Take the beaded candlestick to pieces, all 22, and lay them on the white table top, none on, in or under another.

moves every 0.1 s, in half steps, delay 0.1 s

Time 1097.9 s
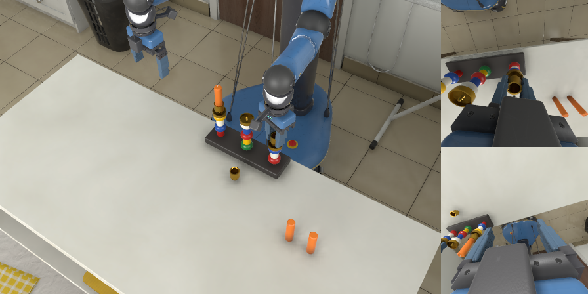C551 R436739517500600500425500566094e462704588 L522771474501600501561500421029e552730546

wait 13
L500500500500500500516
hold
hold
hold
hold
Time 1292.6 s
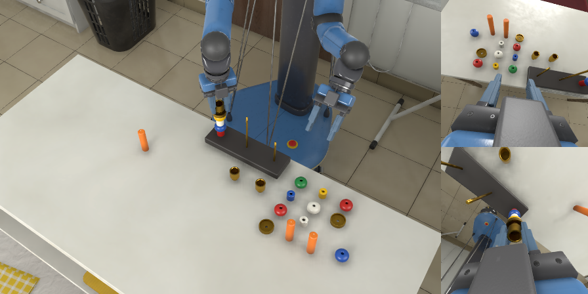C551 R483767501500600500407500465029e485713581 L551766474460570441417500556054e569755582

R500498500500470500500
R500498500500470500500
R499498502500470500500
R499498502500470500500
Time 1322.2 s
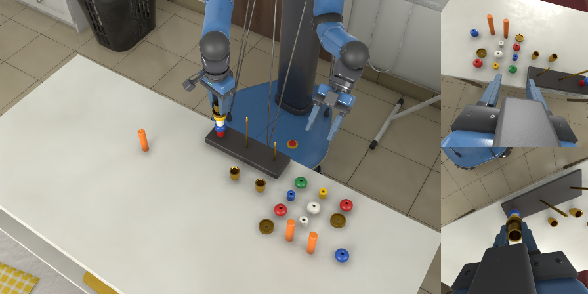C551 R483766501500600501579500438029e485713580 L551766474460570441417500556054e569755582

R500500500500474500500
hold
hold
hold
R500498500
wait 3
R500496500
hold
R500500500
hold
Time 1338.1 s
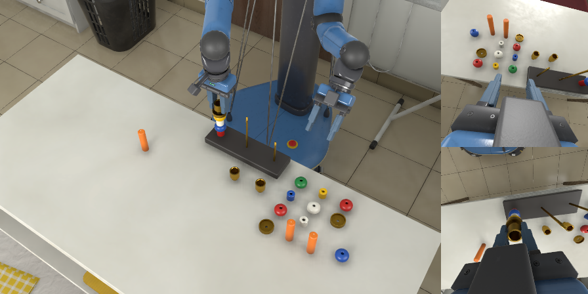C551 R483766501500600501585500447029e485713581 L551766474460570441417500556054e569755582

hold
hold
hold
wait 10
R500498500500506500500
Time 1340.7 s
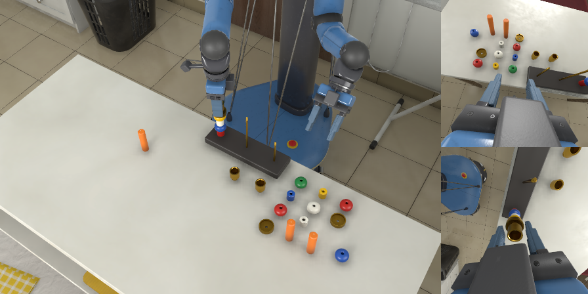C551 R483766501501600500477500403045e485713581 L551766474460570441417500556054e569755582

R500498500500560500500
R500498500500560500500
R500500500500560500500
R500500500500560500500
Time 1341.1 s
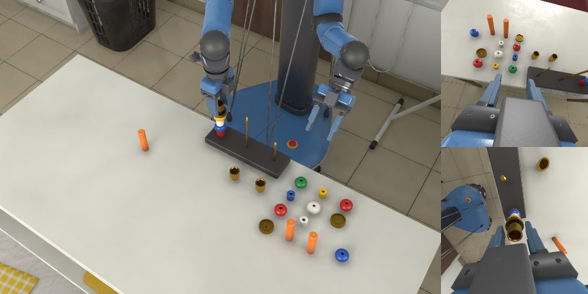C551 R483766501501600499435500424045e485713581 L551766474460570441417500556054e569755582

R500500500500560500500
R500500500500560500500
R500500500500558500500
R500498500500558500500
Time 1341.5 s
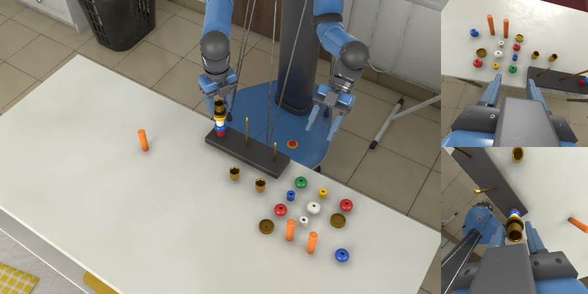C551 R483766501500600499408500461045e485713581 L551766474460570441417500556054e569755582

R499498502500560500500
R499498502500560500500
R500500500500560500500
R502500501500560500500
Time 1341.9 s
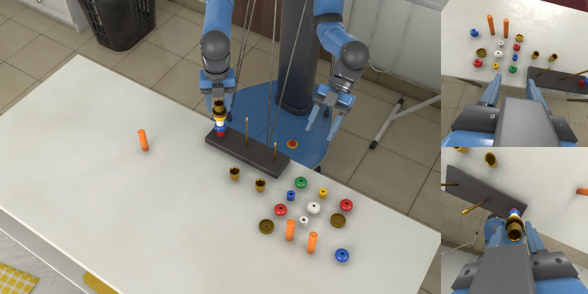C551 R483766501500600499400500507045e485713581 L551766474460570441417500556054e569755582

R502500501500560500500
R500500500500560500500
R500498500500554500500
R499498502500530500500
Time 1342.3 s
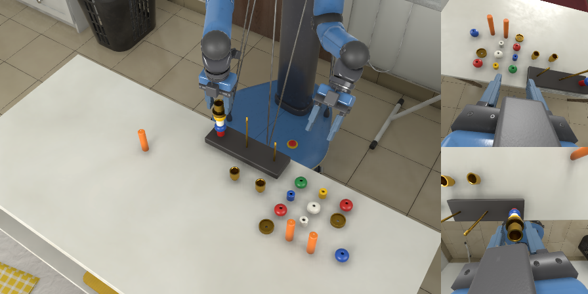C551 R483766501499600500413500549045e485713581 L551766474460570441417500556054e569755582

R499500502498508499500
hold
R500498500500500500500
hold
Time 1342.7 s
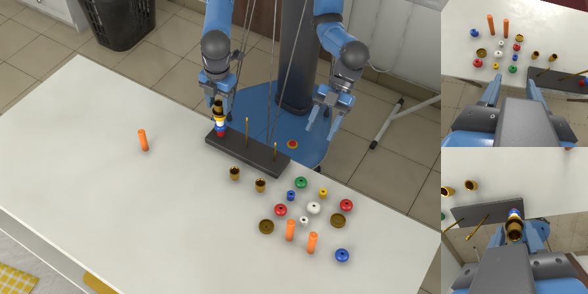C551 R483766501500600499415500553045e485714581 L551766474460570441417500556054e569755582

R500500500
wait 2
R500498500500500500495
hold
R500500500
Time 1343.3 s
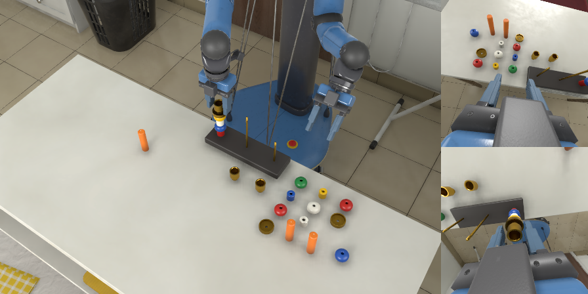C551 R483766501500600499415500553045e485714581 L551766474460570441417500556054e569755582

hold
R500500500500500500495
hold
R500498500500500500495
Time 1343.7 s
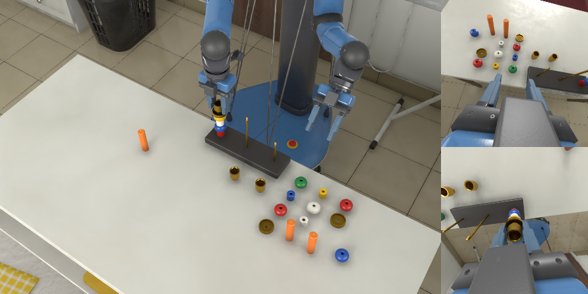C551 R483766501500600499415500553035e485714581 L551766474460570441417500556054e569755582

hold
R500500500500500500495
hold
R499500502500500500495
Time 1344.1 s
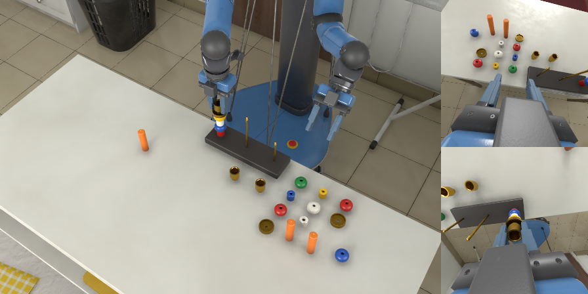C551 R483766501500600499415500553029e485713581 L551766474460570441417500556054e569755582

hold
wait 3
R500500500
hold
hold
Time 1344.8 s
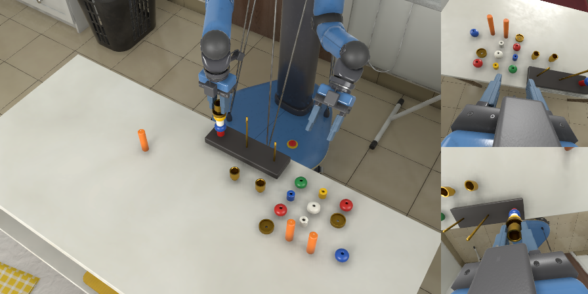C551 R483766501500600499415500553029e485713581 L551766474460570441417500556054e569755582

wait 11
R500500500500492500500
R500500500500464500500
R500500500500436500500
R500500500500424500500
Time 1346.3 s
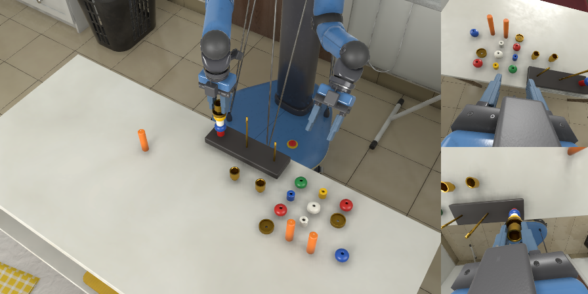C551 R483766501500600499406500535029e485713581 L551766474460570441417500556054e569755582

R500500500500422500500
R500500500500422500500
R500500500500424500500
R502500501500424500500
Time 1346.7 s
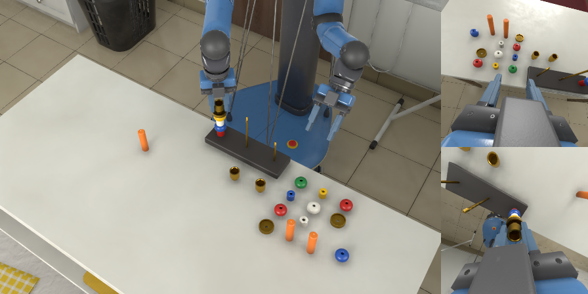C551 R483766501500600499403500476029e485713581 L551766474460570441417500556054e569755582

R502500501500422500500
R500500500500422500500
R500500500500422500500
R500500500500424500500
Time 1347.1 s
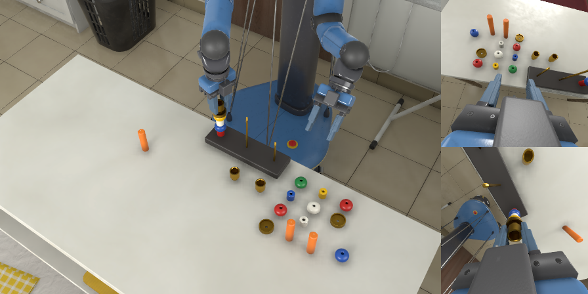C551 R483766501501600499433500426029e485713581 L551766474460570441417500556054e569755582

R500500500500424500500
R500500500500422500500
R500500500500422500500
R500500500500424500500
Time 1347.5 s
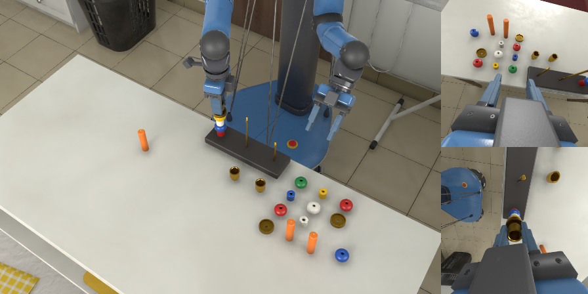C551 R483766501501600500487500401029e485713581 L551766474460570441417500556054e569755582

R500500500500424500500
R499500502500422500500
R499500502500422500500
R500500500500422500500
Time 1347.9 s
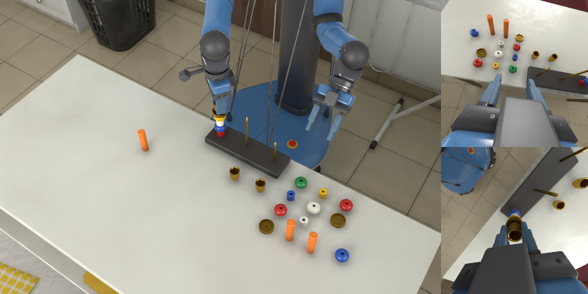C551 R483766501501600500545500410029e485713581 L551766474460570441417500556054e569755582

R500500500500422500500
R500500500500430500500
R500500500500460500500
R500500500500488500500
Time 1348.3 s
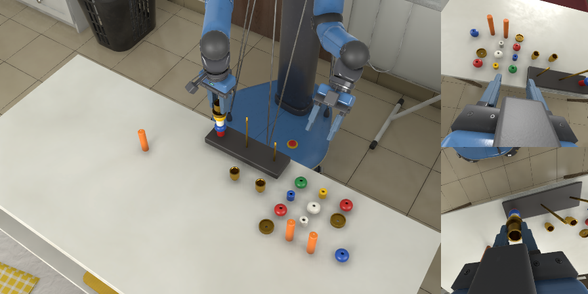C551 R483766501500600501584500446029e485713581 L551766474460570441417500556054e569755582

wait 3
R500498500
hold
hold
R500496500
hold
R500500500
hold
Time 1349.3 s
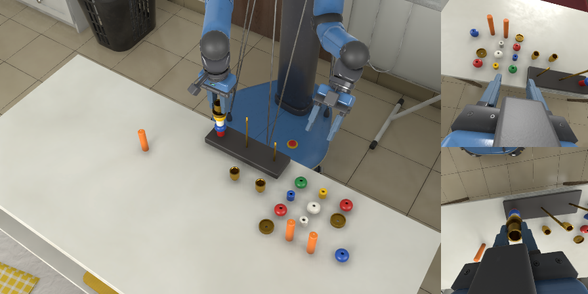C551 R483766501500600501585500448029e485713581 L551766474460570441417500556054e569755582

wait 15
R500500500500500500516
hold
hold
hold
hold
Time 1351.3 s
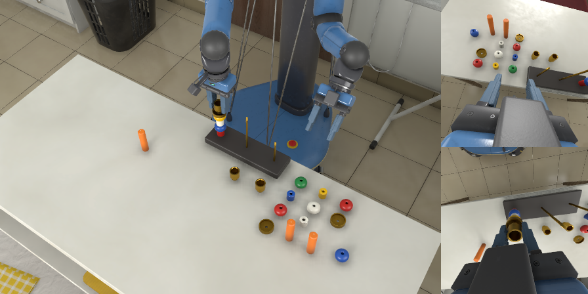C551 R483766501500600501585500448045e485713580 L551766474460570441417500556054e569755582

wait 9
R500498500500500500495
hold
hold
R499500502500500500495
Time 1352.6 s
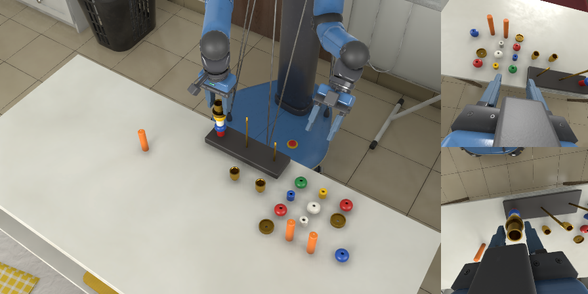C551 R483766501500600501585500448040e485712580 L551766474460570441417500556054e569755582

R499500502500500500495
R500500500500500500495
R500500500500500500495
R500498500500500500495
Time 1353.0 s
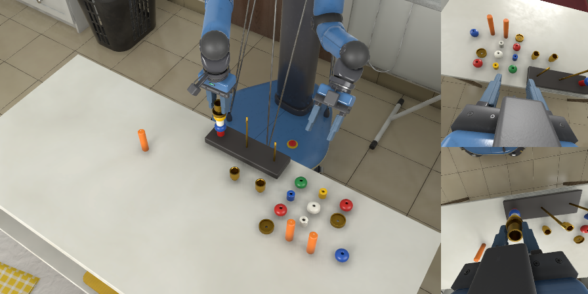C551 R483766501500600501585500448030e485713580 L551766474460570441417500556054e569755582

R500498500500500500495
hold
R500498500500500500495
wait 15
R500500500500500500516
hold
hold
hold
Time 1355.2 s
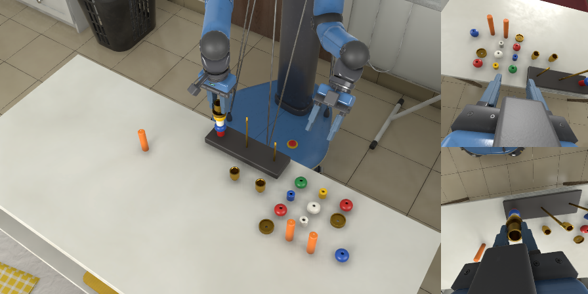C551 R483766501501600501585500448029e485712580 L551766474460570441417500556054e569755582

hold
hold
hold
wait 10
R500498500500506500500
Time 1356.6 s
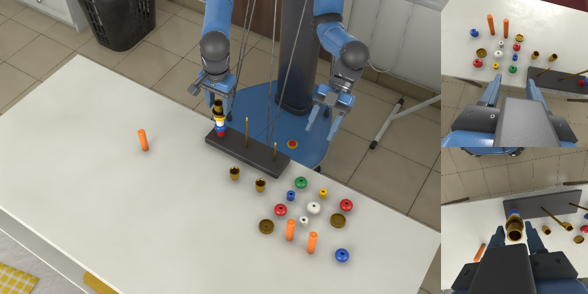C551 R483766501501600501585500448045e485712580 L551766474460570441417500556054e569755582

R500498500500528500500
R500500500500550500500
R499500502500558500500
R501500503500560500500
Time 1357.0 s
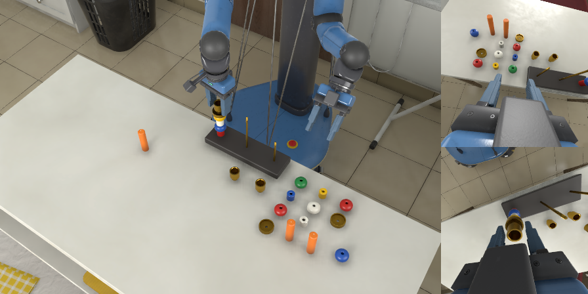C551 R483766501501600501564500423045e485713580 L551766474460570441417500556054e569755582

R502498501500560500500
R500498500502560501500
R500498500502560501500
R500500500500560500500
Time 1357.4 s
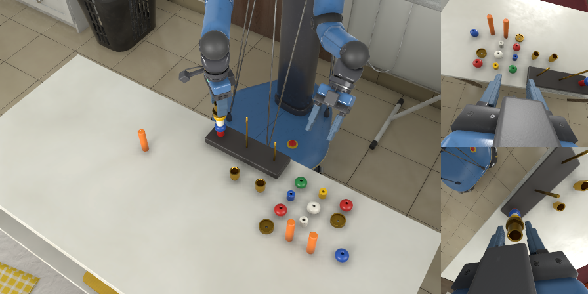C551 R483766501501600501522501403045e485712580 L551766474460570441417500556054e569755582

R500500500500560500500
R500500500499560502500
R500498500499558502500
R500500500500558500500
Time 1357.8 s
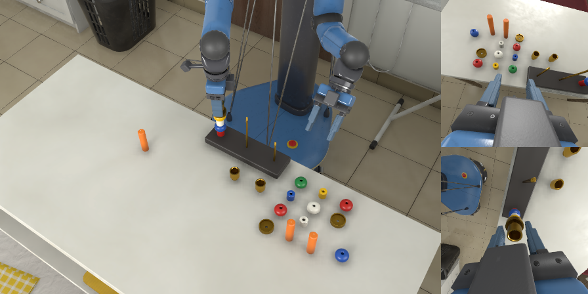C551 R483766501500600500477500403045e485713581 L551766474460570441417500556054e569755582

R500500500500560500500
R500500500502560501500
R500498500502560501500
R500498500500560500500
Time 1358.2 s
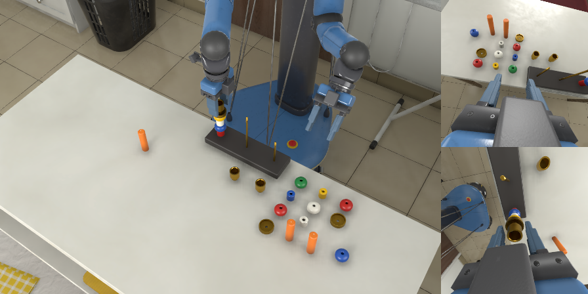C551 R483766501500600501435501424045e485712580 L551766474460570441417500556054e569755582

R501500503500560500500
R499500502500560500500
R500500500500558500500
R500500500500558500500
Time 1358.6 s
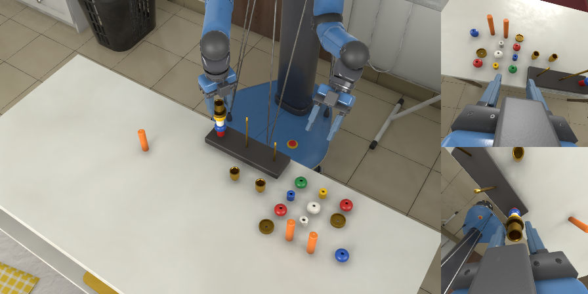C551 R483766501500600501408501461045e485713580 L551766474460570441417500556054e569755582

R500498500500560500500
R500498500500560500500
R500500500500560500500
R500500500500560500500
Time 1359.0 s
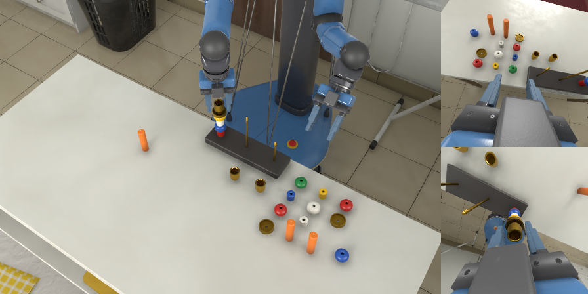C551 R483766501501600500400501506045e485713580 L551766474460570441417500556054e569755582

R500498500500560500500
R500498500500558500500
R502500501500554500500
R502500501500532500500
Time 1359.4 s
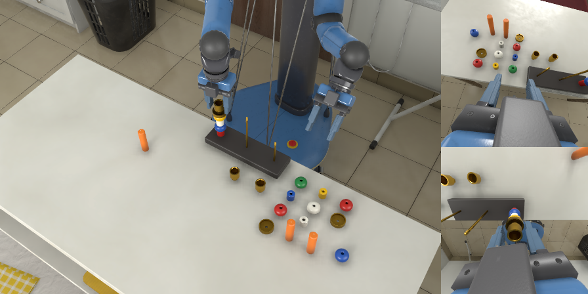C551 R483766501501600500413500549045e485713581 L551766474460570441417500556054e569755582

hold
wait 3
R499500502
hold
hold
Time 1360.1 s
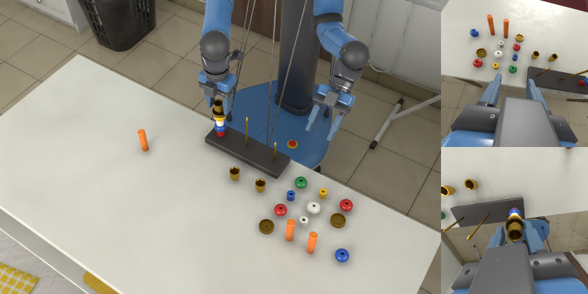C551 R483766501501600500415500552045e485713581 L551766474460570441417500556054e569755582

R500498500500500500495
hold
hold
R500500500500500500505
R500500500500500500505
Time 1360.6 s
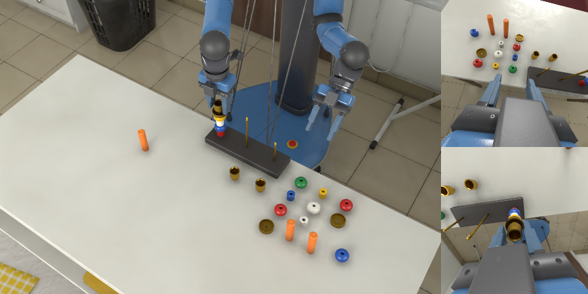C551 R483766501501600500415500552039e485713581 L551766474460570441417500556054e569755582

R500500500500500500505
R500500500500500500505
R500498500500500500505
R500498500500500500505
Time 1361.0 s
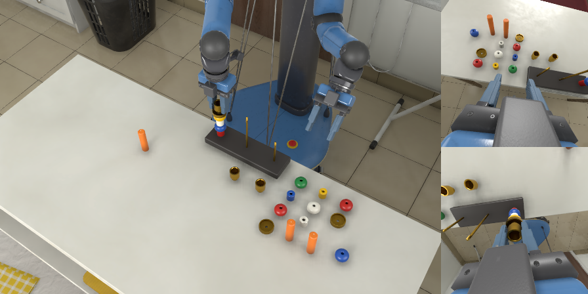C551 R483766501501600500415500552030e485713581 L551766474460570441417500556054e569755582

hold
hold
hold
hold
hold
hold
R500498500500500500505
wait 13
R500498500500498500500
R500498500500486500500
R500498500500474500500
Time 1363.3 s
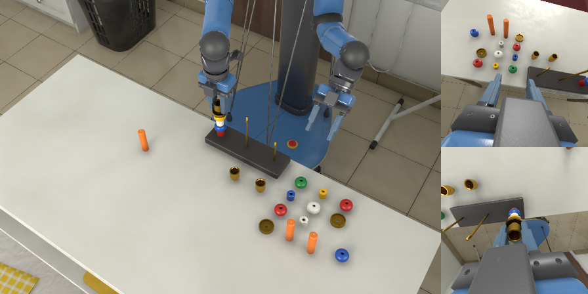C551 R483766501501600500414500551029e485713580 L551766474460570441417500556054e569755582

R500498500500470500500
R500498500500470500500
R500498500500470500500
R500498500500470500500
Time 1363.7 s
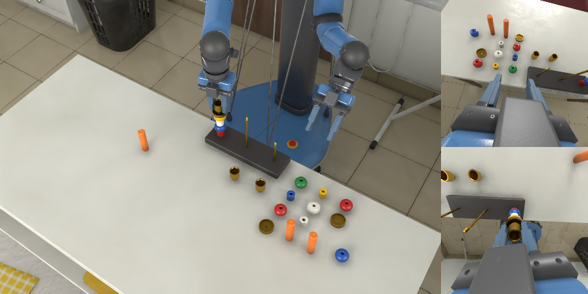C551 R483766501501600501404500530029e485712580 L551766474460570441417500556054e569755582

R500498500500470500500
R500498500500470500500
R500498500500470500500
R500498500500472500500
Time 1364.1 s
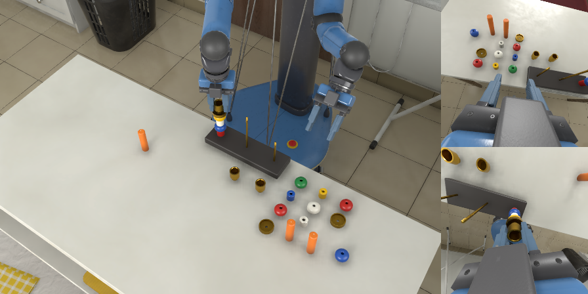C551 R483766501500600501400500507029e485712580 L551766474460570441417500556054e569755582

R500498500500472500500
R500498500498470499500
R500498500498470499500
R500498500500470500500
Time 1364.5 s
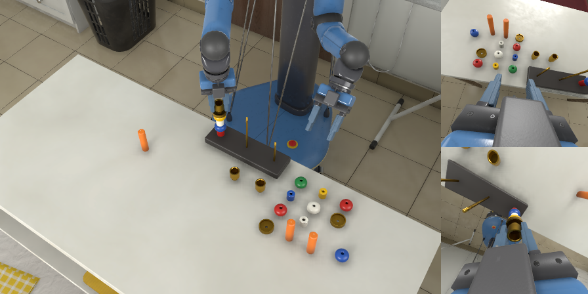C551 R483766501500600500401500484029e485713581 L551766474460570441417500556054e569755582

R500498500500470500500
R500498500500470500500
R500498500500470500500
R500498500500474500500
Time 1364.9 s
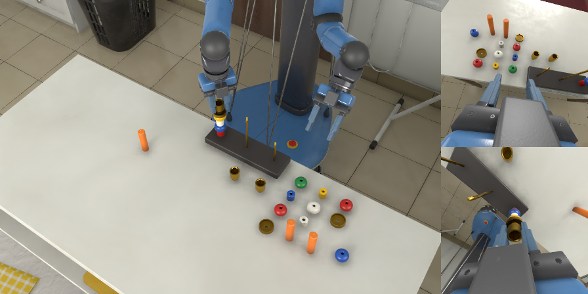C551 R483766501500600501408500461029e485713580 L551766474460570441417500556054e569755582

R500498500500484500500
hold
hold
R500498500500494500500
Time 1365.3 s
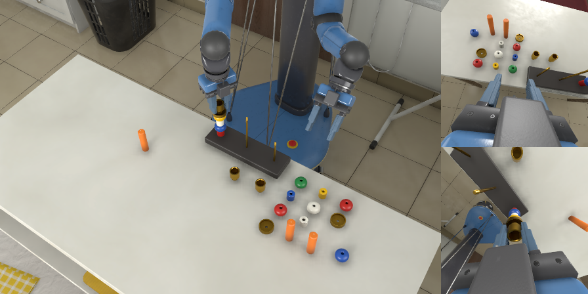C551 R483766501500600501412500452029e485713580 L551766474460570441417500556054e569755582

R500498500500466500500
R502498501499440497500
R502498501499430497500
R502498501501428498500
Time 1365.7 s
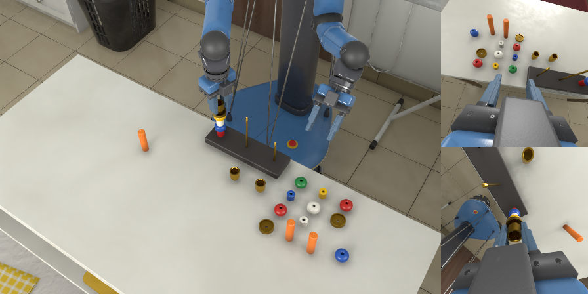C551 R483766501500600500431501427029e485713581 L551766474460570441417500556054e569755582

R502498501500428500500
R502498501501428498500
R502498501501428498500
R502498501501428498500
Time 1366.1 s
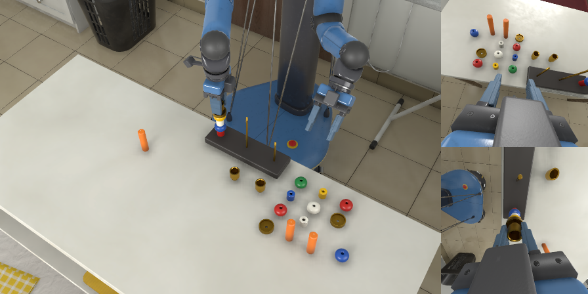C551 R483766501500600501481501402029e485713580 L551766474460570441417500556054e569755582

R502498501501428498500
R502498501501428498500
R501498503501428498500
R501498503499428497500
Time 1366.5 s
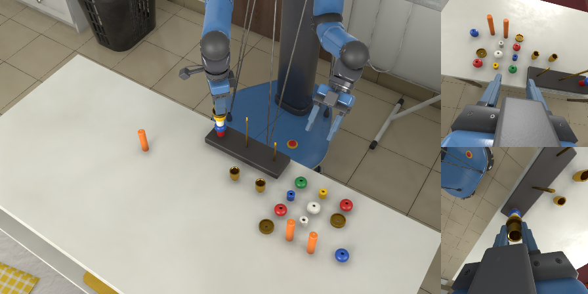C551 R483766501500600501535501406029e485713580 L551766474460570441417500556054e569755582

R502498501501428498500
R502498501500428500500
R502498501498436499500
R500498500500462500500
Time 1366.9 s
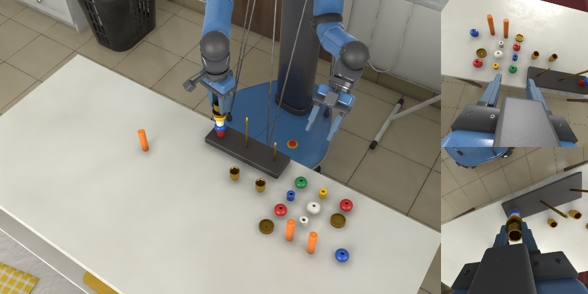C551 R483766501500600501579500439029e485713580 L551766474460570441417500556054e569755582

hold
hold
R500500500500500500500
R500498500
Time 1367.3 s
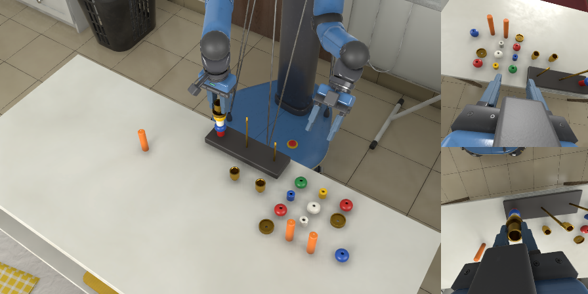C551 R483766501500600501585500448029e485712580 L551766474460570441417500556054e569755582

hold
R500496500
hold
R500500500
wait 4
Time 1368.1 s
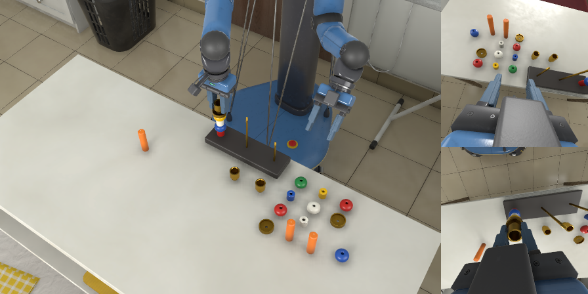C551 R483766501500600501585500448029e485712580 L551766474460570441417500556054e569755582

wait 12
R500500500500500500516
hold
hold
hold
hold
hold
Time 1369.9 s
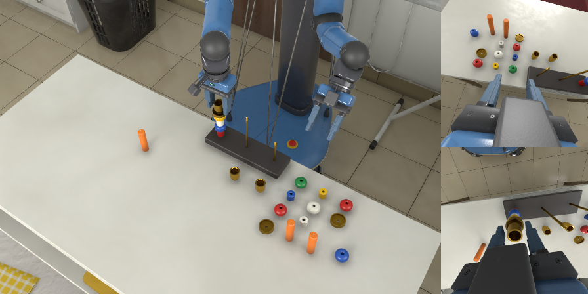C551 R483766501500600501585500448045e485712580 L551766474460570441417500556054e569755582

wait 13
R499498502
hold
hold
R500498500
hold
hold
hold
R500498500500514500500
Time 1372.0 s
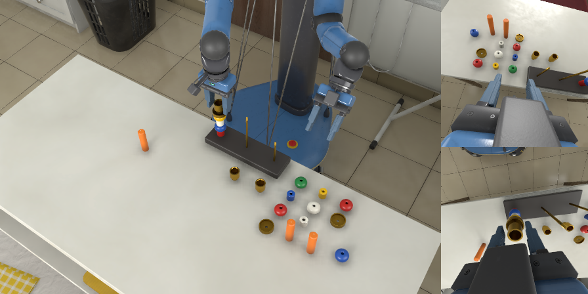C551 R483766501500600501585500448045e485712580 L551766474460570441417500556054e569755582

R500498500500538500500
R502500501500554500500
R502500501500560500500
R500500500500560500500
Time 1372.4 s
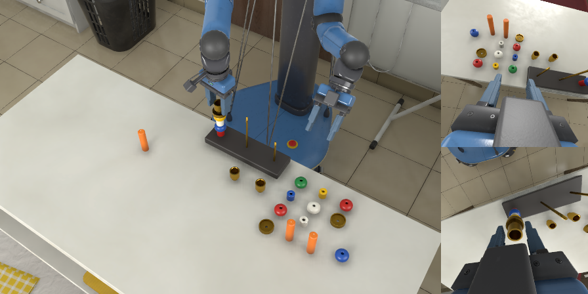C551 R483766501500600501565500424045e485712580 L551766474460570441417500556054e569755582

R500500500502560501500
R500498500502560501500
R500498500500560500500
R499500502500560500500
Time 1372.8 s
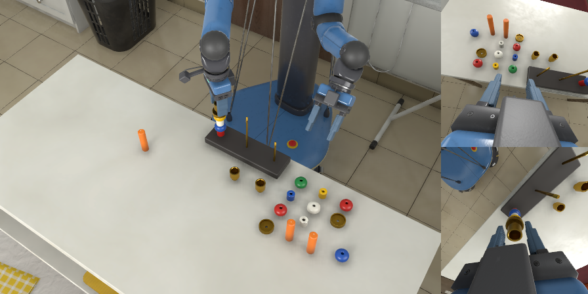C551 R483765501501600501524501403045e485712580 L551766474460570441417500556054e569755582

R499500502500558500500
R500500500499558502500
R500500500502560501500
R502500501500560500500
